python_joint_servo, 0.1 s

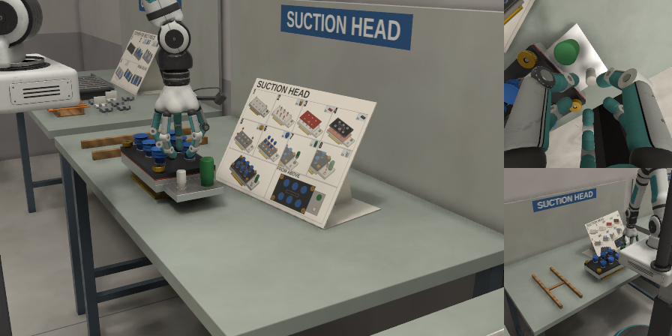R joints 26 21 138 -1 20 159, 371 -153 151, 1 -1 -100, -100 7 -1, 49, tips 0 -33 146, 31 -10 146, 19 26 147, -19 26 147, -30 -10 146. Torso joints 783. Base. Camera -186 -1327 526, 51 80 -31, 84 -54 0
arm.servo_j([0.456, 0.362, 2.415, -0.011, 0.349, 2.767])
arm.gripper.move(0.049)
arm.move_thumb(0.000, -0.033, 0.146)
arm.move_index(0.031, -0.010, 0.146)
arm.move_middle(0.019, 0.026, 0.147)
arm.move_ring(-0.019, 0.026, 0.147)
arm.move_little(-0.030, -0.010, 0.146)
torso.move(0.783)
base.move(0.000, 0.000, 0.000)

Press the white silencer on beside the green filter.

arm.servo_j([0.384, 0.223, 2.421, -0.008, 0.491, 2.835])
arm.gripper.move(0.070)
arm.move_thumb(0.000, -0.044, 0.146)
arm.move_index(0.042, -0.014, 0.146)
arm.move_middle(0.026, 0.036, 0.147)
arm.move_ring(-0.026, 0.036, 0.147)
arm.move_little(-0.041, -0.014, 0.146)
